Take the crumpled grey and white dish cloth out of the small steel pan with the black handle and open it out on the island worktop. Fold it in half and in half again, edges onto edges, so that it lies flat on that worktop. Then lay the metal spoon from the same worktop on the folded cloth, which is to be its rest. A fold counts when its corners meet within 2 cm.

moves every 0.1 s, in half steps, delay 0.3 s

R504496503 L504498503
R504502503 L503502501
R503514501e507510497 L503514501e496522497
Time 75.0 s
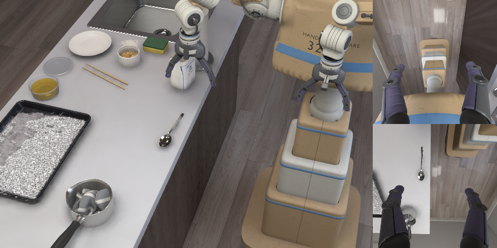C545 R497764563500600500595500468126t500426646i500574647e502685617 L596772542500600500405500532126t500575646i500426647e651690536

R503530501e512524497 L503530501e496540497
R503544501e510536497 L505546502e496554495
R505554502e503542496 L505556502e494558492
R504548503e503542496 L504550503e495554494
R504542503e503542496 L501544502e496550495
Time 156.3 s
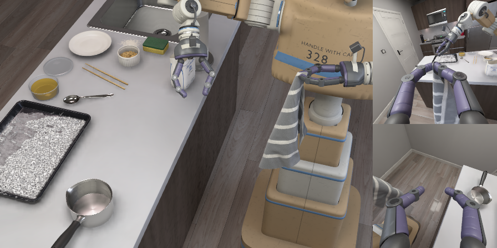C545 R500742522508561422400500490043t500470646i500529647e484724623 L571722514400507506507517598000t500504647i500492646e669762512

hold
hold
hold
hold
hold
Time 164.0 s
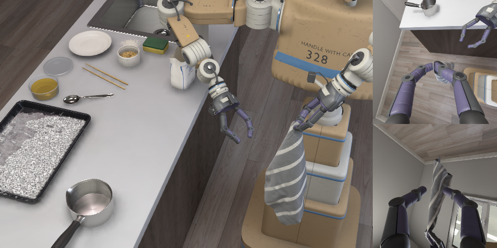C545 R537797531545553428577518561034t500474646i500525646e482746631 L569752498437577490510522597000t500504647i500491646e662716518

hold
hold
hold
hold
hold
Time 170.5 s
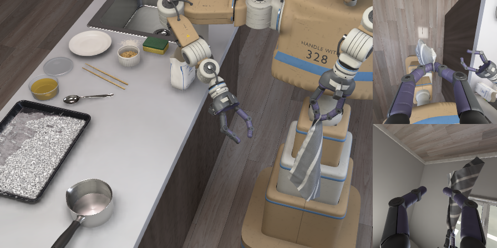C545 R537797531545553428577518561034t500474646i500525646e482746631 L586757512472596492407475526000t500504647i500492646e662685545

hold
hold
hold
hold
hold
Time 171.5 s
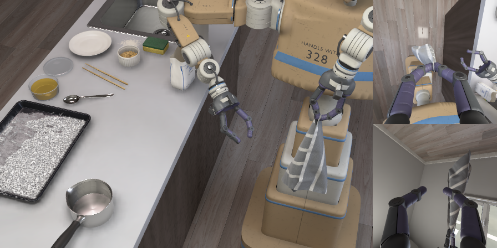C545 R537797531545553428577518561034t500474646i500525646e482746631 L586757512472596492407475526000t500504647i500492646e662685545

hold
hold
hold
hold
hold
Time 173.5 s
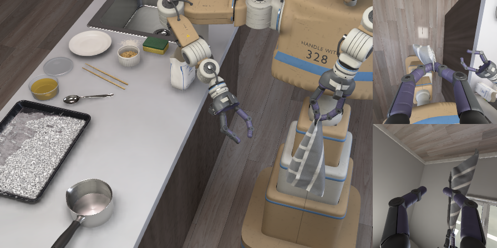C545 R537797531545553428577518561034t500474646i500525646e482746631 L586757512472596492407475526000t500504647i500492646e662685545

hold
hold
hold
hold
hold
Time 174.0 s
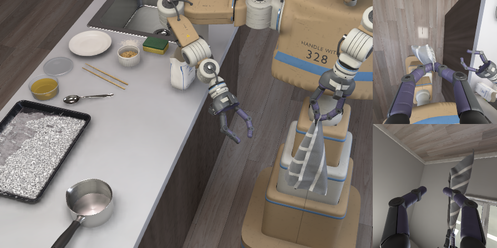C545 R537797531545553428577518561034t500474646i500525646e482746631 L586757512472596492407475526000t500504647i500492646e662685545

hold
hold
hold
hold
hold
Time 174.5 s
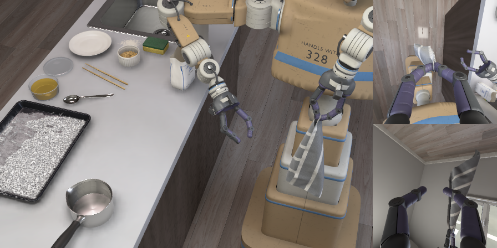C545 R537797531545553428577518561034t500474646i500525646e482746631 L586757512472596492407475526000t500504647i500492646e662685545

hold
hold
hold
hold
hold
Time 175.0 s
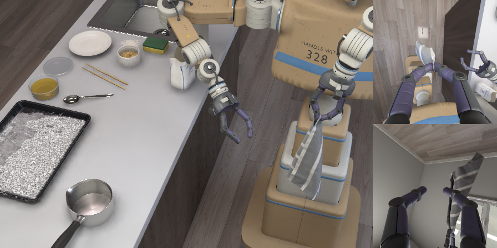C545 R537797531545553428577518561034t500474646i500525646e482746631 L586757512472596492407475526000t500504647i500492646e662685545

hold
hold
hold
hold
hold
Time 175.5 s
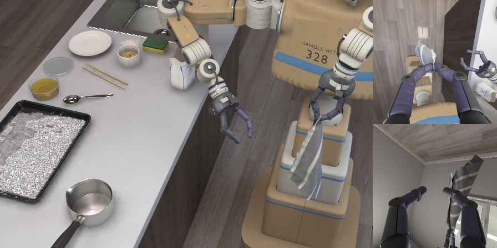C545 R537797531545553428577518561034t500474646i500525646e482746631 L586757512472596492407475526000t500504647i500492646e662685545

hold
hold
hold
hold
hold
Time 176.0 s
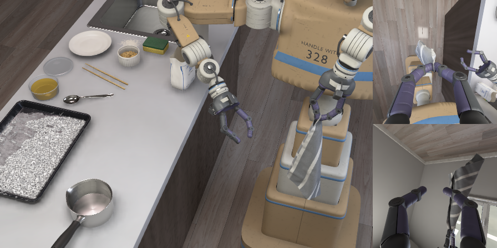C545 R537797531545553428577518561034t500474646i500525646e482746631 L586757512472596492407475526000t500504647i500492646e662685545

hold
hold
hold
hold
hold
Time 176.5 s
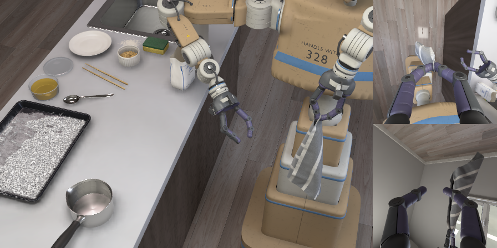C545 R537797531545553428577518561034t500474646i500525646e482746631 L586757512472596492407475526000t500504647i500492646e662685545

hold
hold
hold
hold
hold
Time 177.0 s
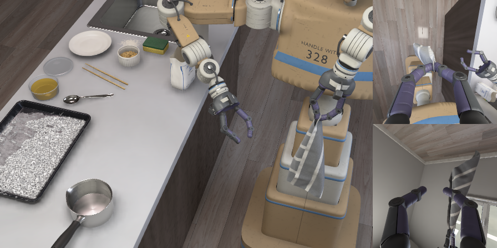C545 R537797531545553428577518561034t500474646i500525646e482746631 L586757512472596492407475526000t500504647i500492646e662685545

hold
hold
hold
hold
hold
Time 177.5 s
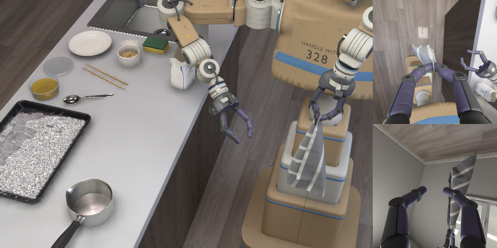C545 R537797531545553428577518561034t500474646i500525646e482746631 L586757512472596492407475526000t500504647i500492646e662685545

hold
R505500496500496500500t500505500i500495500
R508504489502490499500e496494478
R513510481503480496500t500501500i500499500e498494459
R515514471503472496500t500507498i500489497
R517520465505466496500t500501500i500499500
R518522463504464494500t500506498i500491497
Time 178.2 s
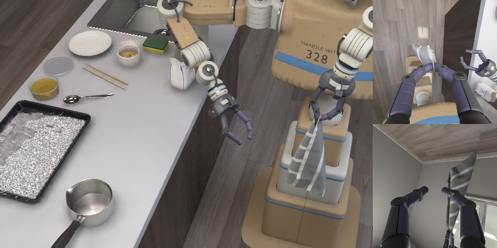C545 R538799529550553432573516566026t500478646i500521646e482745627 L586757512472596492407475526000t500504647i500492646e662685545

R518522463504464494500t500498501i500503501
R518520463505464496500
R518520465505466496500i500505502
R520520464505466496500
R523520465505466496500
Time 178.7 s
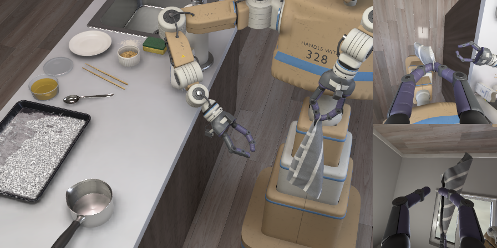C545 R542804521570552450552511585018t500482645i500516645e483746611 L586757512472596492407475526000t500504647i500492646e662685545

R528518466505468496500
R539518470503472496500
R548516475504474498500
R555516476504476500500
R556514478504478500500
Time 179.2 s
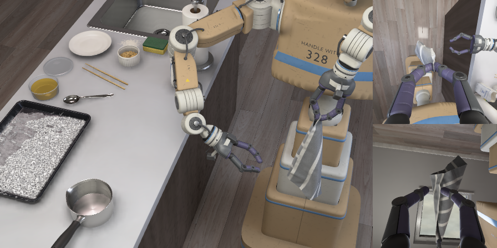C545 R549810511584550478522505597023t500480646i500520646e494749583 L586757512472596492407475526000t500504647i500492646e662685545

R555514480504480500500
R551514482504480500500
R541510485503484501500
R529506491501490502500
R516500497
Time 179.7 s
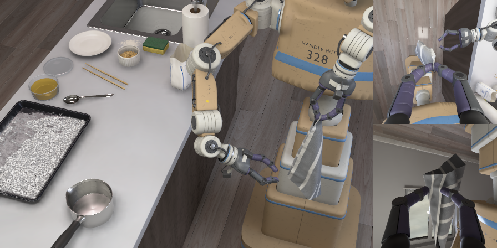C545 R562815506587550498502501600023t500480646i500520647e511752566 L586757512472596492407475526000t500504647i500492646e662685545

hold
R502496504500500500500
hold
hold
hold
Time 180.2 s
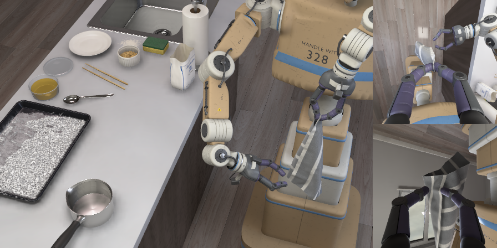C545 R565816504587550502497500600023t500480646i500520647e517754562 L586757512472596492407475526000t500504647i500492646e662685545

hold
hold
hold
hold
hold
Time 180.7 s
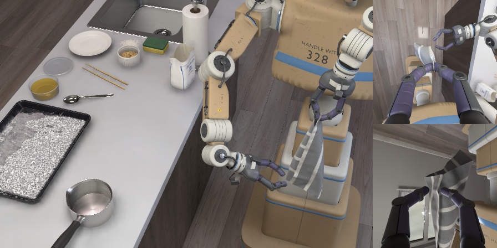C545 R565816504587550502497500600023t500480646i500520647e517754562 L586757512472596492407475526000t500504647i500492646e662685545

hold
hold
hold
hold
hold
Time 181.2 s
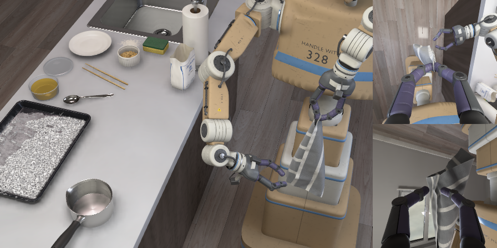C545 R565816504587550502497500600023t500480646i500520647e517754562 L586757512472596492407475526000t500504647i500492646e662685545

hold
R508496503
R514496502
R521498499
R527498496
R531498496
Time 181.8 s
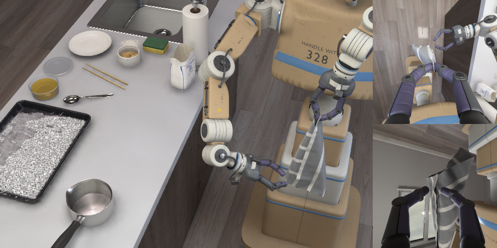C545 R566816504587550502497500600023t500480646i500520647e517754562 L586757512472596492407475526000t500504647i500492646e662685545

R536498496
R536498496
R533500495
R530502497
R523504498
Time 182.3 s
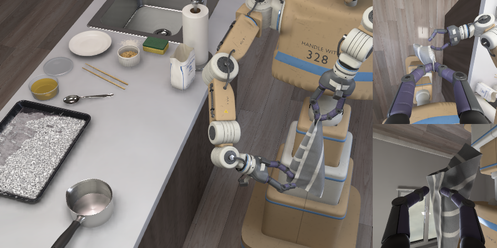C545 R574817502587550502497500600023t500480646i500520647e521755561 L586757512472596492407475526000t500504647i500492646e662685545

R513508500
R505514502
R500518504
R498518505
R500510504
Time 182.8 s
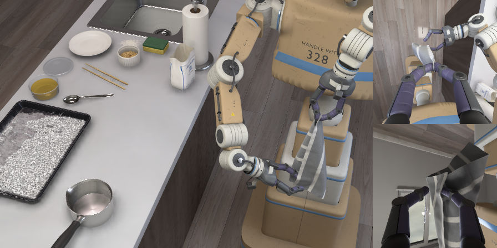C545 R578819501587550502497500600023t500480646i500520647e524757559 L586757512472596492407475526000t500504647i500492646e662685545

R500506504
hold
R502498504
hold
hold
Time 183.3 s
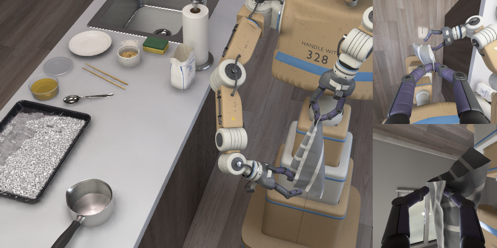C545 R577823501587550502497500600023t500480646i500520646e526760559 L586757512472596492407475526000t500504647i500492646e662685545

hold
hold
R503496505
hold
hold
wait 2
